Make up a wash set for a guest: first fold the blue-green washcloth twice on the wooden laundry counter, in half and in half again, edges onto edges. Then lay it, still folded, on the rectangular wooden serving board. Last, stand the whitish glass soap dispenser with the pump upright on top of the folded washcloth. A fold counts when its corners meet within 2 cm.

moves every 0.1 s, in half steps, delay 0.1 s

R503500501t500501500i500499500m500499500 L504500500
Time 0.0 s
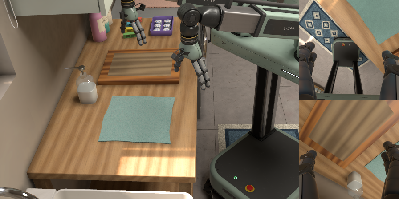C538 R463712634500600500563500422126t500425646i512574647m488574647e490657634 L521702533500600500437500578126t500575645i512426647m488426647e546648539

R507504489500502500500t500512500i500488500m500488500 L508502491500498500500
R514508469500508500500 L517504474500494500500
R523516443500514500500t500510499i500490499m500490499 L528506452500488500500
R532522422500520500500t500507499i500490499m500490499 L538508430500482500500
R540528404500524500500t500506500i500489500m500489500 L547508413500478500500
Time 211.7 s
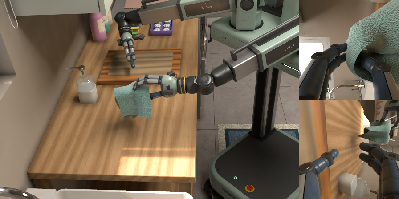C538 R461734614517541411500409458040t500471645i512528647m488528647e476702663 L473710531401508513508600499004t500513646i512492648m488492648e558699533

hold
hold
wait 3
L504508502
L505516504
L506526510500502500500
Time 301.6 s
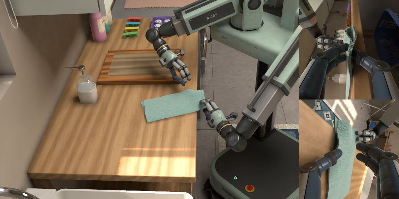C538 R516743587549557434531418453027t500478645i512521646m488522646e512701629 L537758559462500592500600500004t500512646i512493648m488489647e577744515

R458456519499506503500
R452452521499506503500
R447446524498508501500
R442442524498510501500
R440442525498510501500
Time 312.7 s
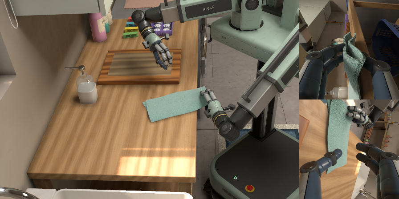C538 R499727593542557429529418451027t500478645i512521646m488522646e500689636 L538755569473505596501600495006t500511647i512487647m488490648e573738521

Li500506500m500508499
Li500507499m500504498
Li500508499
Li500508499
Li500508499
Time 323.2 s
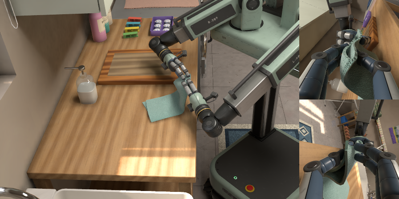C538 R519738580547518414483406470012t500487643i512516645m488516645e515715633 L520735565470488595524595520003t500513646i512493648m488492647e559731518

Rt500503500
Rm500496499
Ri500496499
Rt500502499i500495499m500495499
Rt500503499
hold
Ri500495499
Rm500495499
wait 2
Rt500501501i500496499m500496499
R501500502t500500501i500497499m500497499
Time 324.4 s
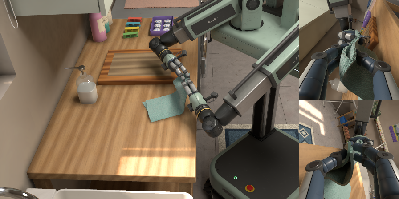C538 R519738580547518414481407470008t500489644i512514646m488514646e514715633 L520735565470488595524595520003t500513646i512493648m488492647e559731518

Rt500500501
R501498502
R504498502502500499500i500498499m500498499
R504498502504500500500t500500501
R503498505506500503500i500498500
R502498508511500507500
R501496511515500510500m500497500
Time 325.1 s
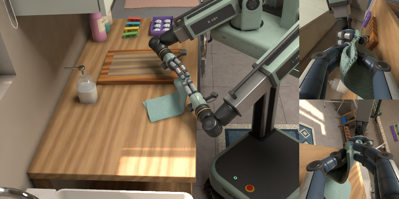C538 R519737581547521414481407468010t500488645i512515647m488515646e515713633 L520735565470488595524595520003t500513646i512493648m488492647e559731519

R501496511519500510500t500501499i500497499
R501494511523500512500
R502496512523500512500i500497499
R503498510517500509500
R503500505
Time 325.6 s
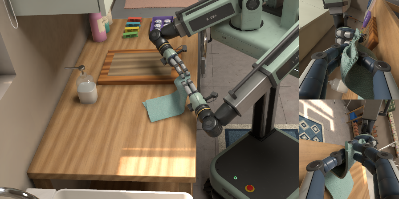C538 R519736583545536418489412454009t500488645i512514647m488515647e517704633 L520735565470488595524595520003t500513646i512493648m488492647e559731519

R501500502504500502500
hold
hold
hold
R500494500499506487500t500504499i500494499m500494498 L501494497503504485500m500511496
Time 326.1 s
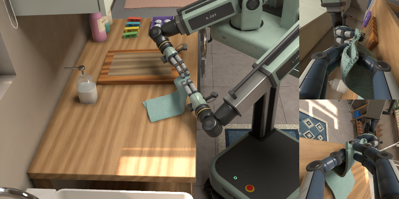C538 R519736583544539419490413452010t500488645i512514647m488515647e517704633 L520735565470488595524595520003t500513646i512493648m488492647e559731519

R497486502500510472500t500507497i500492497m500492497 L499490498505506472500t500487494i500510495m500510496
R491480500502514462500t500507497i500492497m500492497 L496486498508508461500t500487495
R491476500501514458500t500506497i500492497m500492497 L495486499506506458500i500510496
R488476500500514456500 L495486499507506457500
R488478500500512456500t500505498 L495486499507504457500
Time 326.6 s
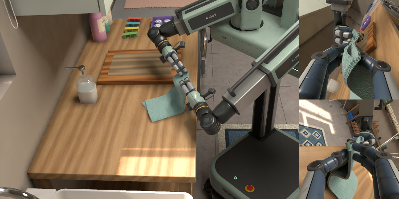C538 R517732583545529416465419453004t500491644i512513647m488513647e514705635 L518733565471492595548585522003t500513647i512493648m488492647e557727518

R487480498502512455500 L494486497507504457500t500488495
R486480496502512455500 L492486498508504458500i500509496
R486482496502510455500 L492486498508504458500
R485482497503510457500 L492486498508504458500
R485484497505508456500 L491486496508504458500
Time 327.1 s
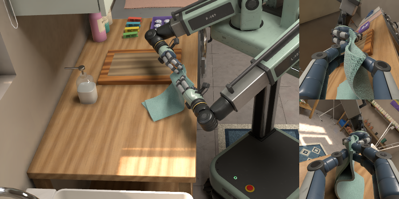C538 R513727582545516412437435456004t500491644i512512647m488512646e511708636 L516730565472495596572565524003t500513647i512493648m488492647e555723518

R485484497505508456500 L488486495508504458500
R484484496504508454500 L488486495508502458500
R484486496504508454500 L486484496507502459500
R482486497505506456500 L485484495507502459500
R482486497505504456500 L485484495508502458500
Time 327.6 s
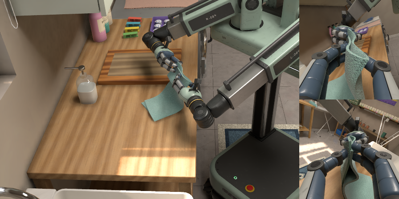C538 R509724581544504410418461458003t500491644i512512647m488512646e508711636 L513726565473498596589539525003t500513647i512493648m488492647e551718517

R481488495505504456500 L483486494508502458500
R481490495504504459500 L484486493508500461500
R486492496502504471500 L490490494506500474500
R495496499500502484500 L496494498
L502498499501500495500
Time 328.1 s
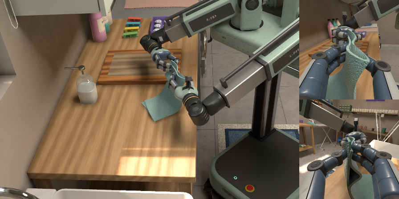C538 R505721580541495409410484460003t500491644i512512647m488511646e505714636 L510724564474500596595516526003t500513647i512493648m488492647e548715516

hold
hold
hold
R490488499503500498500 L492490498501496497500
R476476498506502494500 L481480499503494494500
R466466496507502492500 L472470500504492491500
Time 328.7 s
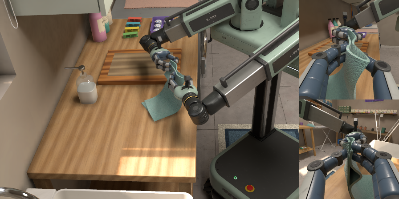C538 R504720580541495409409487460003t500491644i512512647m488511646e504713636 L508722564472500596595513528003t500513647i512493648m488492647e548714516

R462464498507502492500 L470468501504492491500
R464462497507502492500 L469466499504490491500
R464462497506504490500 L470468501504490491500
R464462497506504490500 L470466501504490491500m500509496
R465466499504504491500 L472468500504492491500
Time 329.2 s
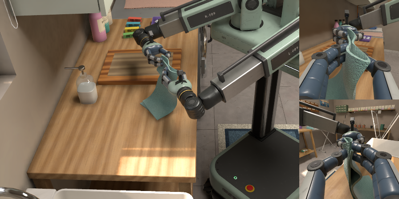C538 R495712580539497408408495461003t500491644i512512647m488511646e497706636 L501715564466500594594506534003t500512646i512493648m488492647e545709517

R477476499503502494500 L481478499503494494500
hold
hold
R502498499
hold
hold
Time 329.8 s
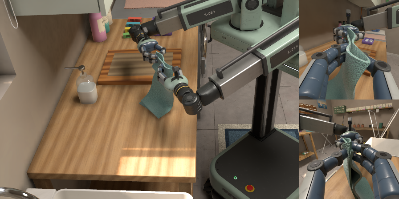C538 R492709580538497408408498462003t500491644i512512647m488511646e495703636 L498712564464499593593502536003t500512646i512493648m488492647e544706518

hold
R496490500500502500500 L496488498499498498500
R490478499500504500500 L489476497
R483470498 L485468497
R482468497500504500500 L484466496
R481468495500504500500 L483466494
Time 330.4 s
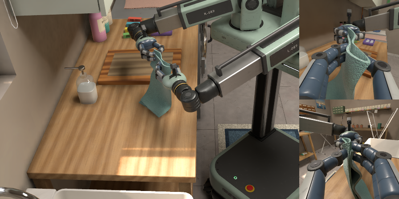C538 R489705579537497407407498463003t500491644i512512647m488511646e493700636 L496708563463500593593502537003t500512646i512493648m488492647e542702517

R484468496500504500500 L483466494
R489476497 L488476495
hold
hold
hold
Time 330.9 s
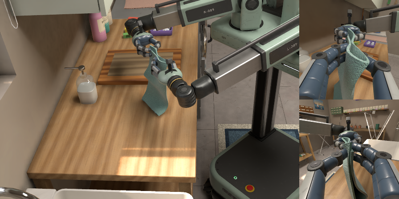C538 R486700579535497406406498465003t500491644i512512647m488511646e492696635 L493703563463500593593502537003t500512646i512493648m488492647e539698517

hold
hold
hold
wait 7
R495488496500502500500 L496490498
R487476494 L489478493501502497500
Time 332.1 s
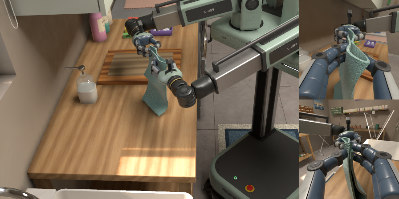C538 R486700579535497406406498465003t500491644i512512647m488511646e491696635 L493703563463500593593502537003t500512646i512493648m488492647e539698517

R481466490499504498500 L482468489
R481466490 L481468490
R487474494 L487476494
L495488496
hold
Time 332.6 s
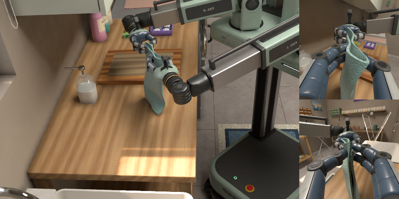C538 R482694577533497406406499467003t500491644i512512647m488511646e489692634 L489698561464500593593500536003t500512646i512493648m488492647e535694515

hold
hold
hold
hold
hold
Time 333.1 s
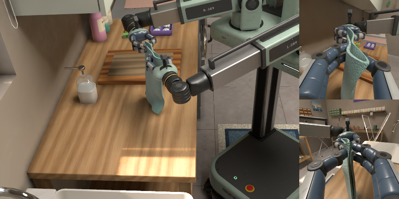C538 R482694577533496406406499467003t500491644i512512647m488511646e489692634 L489697561464500593593501536003t500512646i512493648m488492647e535694515

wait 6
R503500498
R502500496t500502499i500496498m500497498
R503502494t500495501i500501500m500502500
R505504493t500490502i500505500m500506500
R507506492t500490502i500506500m500506501
R507506492t500493501
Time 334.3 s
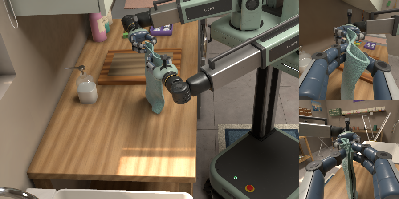C538 R482694576533496406406499467013t500485645i512515646m488515646e489692634 L489697561464500593593501536003t500512646i512493648m488492647e535694515

Rt500497500m500502500
R504502495i500501500
hold
Rt500501500
hold
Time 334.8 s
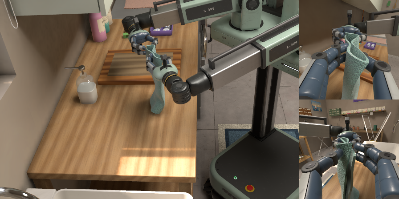C538 R483695575533496406406499467021t500480645i512518647m488518646e489692633 L489697561464500593593501536003t500512646i512493648m488492647e535694515

hold
hold
hold
hold
hold
